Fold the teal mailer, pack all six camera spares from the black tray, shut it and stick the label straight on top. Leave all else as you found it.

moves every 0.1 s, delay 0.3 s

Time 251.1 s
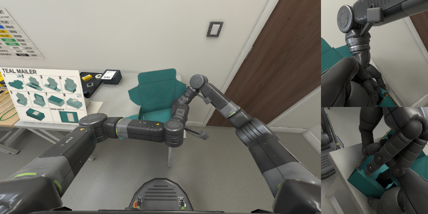C548 R531627350511599506408513462004t515539623i521559624m505557623r487555621l473559609e588590299 L532612338521588543477548415000t521457580i518457623m507456574r490460567l478461560e437590306

Li500498501
Rt501524489i500491497r501498499
R500502499t501522490i500492497 Lm499500500
R500501499t500516494i500494498m500492496 Li499498501
R500500499t500506498i499498499m500497498r500499500 Li499498501
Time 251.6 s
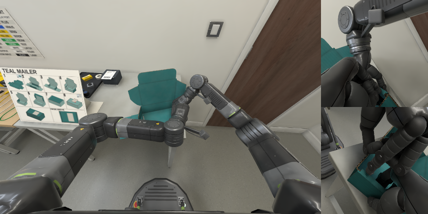C548 R531627350511599506408512462004t515539623i521559624m505557623r487555621l473559609e588590299 L532612338521588543477547415000t521457581i518456623m507457574r490460567l478461560e437590306

R500499499t500499500i499500500m500501500r499500500l500501500
Ri500501500m500501500r499501500l500502500 Li500498501
Rt500499500i500502500m500502500r500502500l500503500 Lm501500500
Rt500498500i500503500m500502500r500503500l500503500
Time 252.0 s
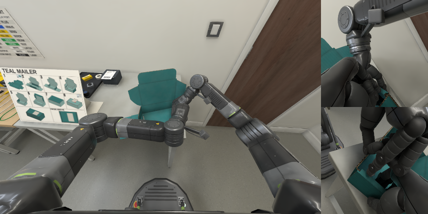C548 R531627350511599506408513462006t515538623i521560624m505558623r488556621l473559609e588590299 L532612338521588543477547415000t521456580i517454624m506457574r490460567l478461560e437590306

Rm500502500r500503500
hold
Rt500497500i500502500m500503500r500503500l500503500
Rt500492500i500504500m500505501r500508500l500507500
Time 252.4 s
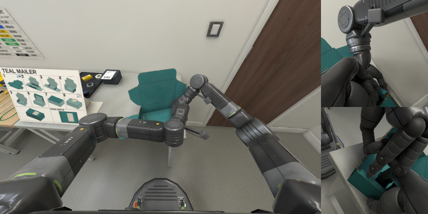C548 R531627350511599506408513463010t515536623i521562624m505560623r487558621l473562609e588590299 L532612337521588543477547415000t521456580i518453624m506457574r490460567l478461560e437590306

Rt500492501i500504501m499505502r500508500 Lm499500500
Ri500502501m499504502
Rt500495501i500502501m499504501r500504500l499503500
Rt500497500i500502500
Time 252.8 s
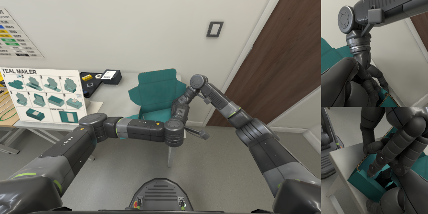C548 R531627350511599506408513463022t515529624i521566625m505565624r487566621l473568609e588590299 L532612337521588543477547415000t521456580i518453624m506457574r490460567l478461560e437590306

R499498499
Rl500501500 Lm501500500
hold
hold
hold
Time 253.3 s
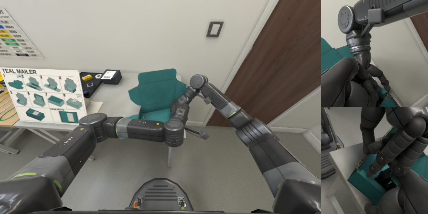C548 R531627350511599506408513462029t515525624i521569625m504569625r487570621l472571609e588590299 L532612337521588543477547415000t521456580i518453624m506457574r490460567l478461560e437590305

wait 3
L498491496e499495503
L497483493501500499500m499500500e498493504
L495479491502501497500e496494503
R499498499 L494483491503501496500e493497501
R499498499 L490489493504502495500
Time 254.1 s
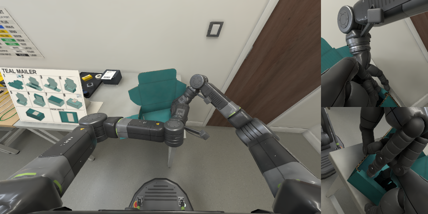C548 R531627350512599506408513462030t515525624i521569625m504569625r487570621l473572609e588590299 L532610337521588543477547415000t521456580i518453624m507457574r490460567l478461560e437589306

R499497499t500497500i500503500m500503500r500503500l500503500 L486495495506502495500m501500500
R499496498t500496500i500504500m500504500r500504500l500504500 L481500497507503493500
R498494498500501499500t500497500i500503500m500503500r500502500l500503500 L476500497509503490500
R497493498501502498500t500493500i500506500m500507500r500506500l500506500 L469500498511504488500e453507481
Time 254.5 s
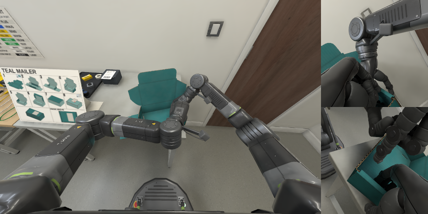C548 R531627350511599506408513462030t515525624i521569625m504569625r487570621l473572609e588590299 L529604334526584547478553418000t521456580i518453624m506457574r490460567l478461560e432588306

R495492498501502498500t500497500i500502500m500502500r500502500l500502500 L465500497512504487500e448506476
R495493497501502498500t500493500i500507500m500507500r500507500l500506500 L462501498512504487500e446504471
R495494496501503498500t500498500i500502500m500502500r500502500l500502500 L462501497512505487500e448504465
R495496495501504498500t500493500i500507500m500507500r500507500l500507500 L462502497512505487500e451502463
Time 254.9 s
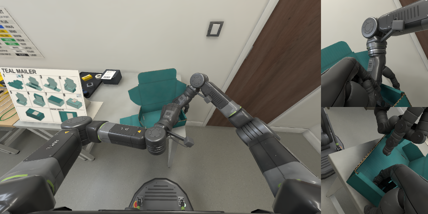C548 R530625349513599506408514464039t515520624i521574625m504574625r487574621l473576609e588589299 L521604334537575555481564425000t521456580i518453624m507457574r490460567l478461560e420591301

R494498494501504497500t500498500i500502500m500501500r500502500l500502500 L462502497512504487500e456500463
R493499492501504497500t500493500i500506500m500506500r500507500l500506500 L463502498511504489500
R492499491501503497500t500489500i500510500m500510500r500510500l500508499 L467502498509504491500
R495499494t501485500i500515500m500515500r501514500l500512497 L479500498505502494500e482506472
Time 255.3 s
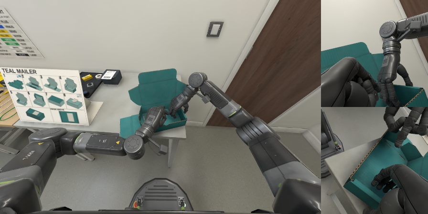C548 R529623348516598507407517468053t515513624i521581625m504581625r487581621l473584609e589589299 L505604333554555564491579439000t521456580i518453624m507457574r490460567l478461560e396592285

R498499497500501500500t501486500i500512500m500513500r501512500l500511496 L492500498502501497500e494518474
Ri500508500m500508500r500508500 L500499499e501524475
Le504525475
Le506525473
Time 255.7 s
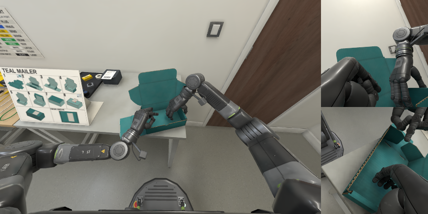C548 R527623346520598507406521472073t515503624i521591626m504591625r487591622l473593608e589589299 L495604333562543566497585448000t521456580i518453624m507457574r490460567l478461560e388592276

Le508525473
Le510524473
Le512525473
R500499499 Le514524472
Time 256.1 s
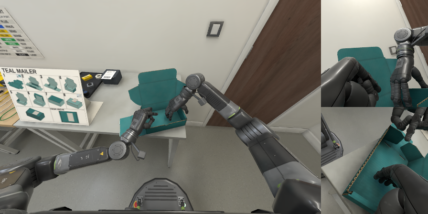C548 R526623346519598507406520472090t515494624i521599626m504599626r487599622l473598605e588589299 L495604332562542566497585448000t521456580i518453624m507457574r490460567l478461560e389602265

Le516524472
Le519522472
Le520521473
Le521519475
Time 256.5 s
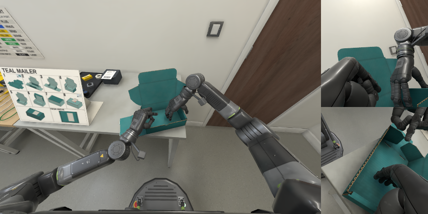C548 R526623346519598507406520472090t515494624i521599626m504599625r487599622l473598605e588589299 L495604333562542566497585448000t521456580i518453624m507457574r490460567l478461560e395613252

Le521518476
Le521515479
Le520513481
Rm500501500r500501500 Le519511483
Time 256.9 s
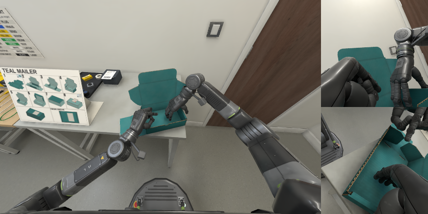C548 R526623346519598507406520472090t515494624i521599626m504599625r487599622l473598605e588589299 L495604333562542566497585448000t521456580i518453624m507457574r490460567l478461560e403621242

R499500499500501499500t500498500i500502500m500503500r500503500l499503499 L492500498502500498500
R498499497 L478501496505502495500
R497500496500501499500 L467504493508503492500
L463505491508503491500
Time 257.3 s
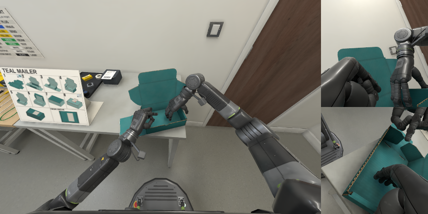C548 R526623346519598507406520472090t515494624i521599626m504599626r487599622l473598605e588589299 L495604333562542566498585448000t521456580i518453624m507457574r490460567l478461560e408625237

R500502499 L463506490507502492500
R501504500 L463505489507502493500
R500506500 L464505488507502493500
R500506500 L465506488506502494500
